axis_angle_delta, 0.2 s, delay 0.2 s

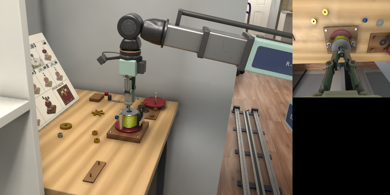R 684 -11 120, -1 0 -100, -13 -99 0, 15. Base. Camera 557 847 466, 8 -93 -36, -99 -10 4

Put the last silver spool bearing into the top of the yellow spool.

position: -0.1 0.0 -0.8; rotation: -0.10 0.98 -0.17 1.2; gripper: 0.9
base: 0.0 0.0 0.0
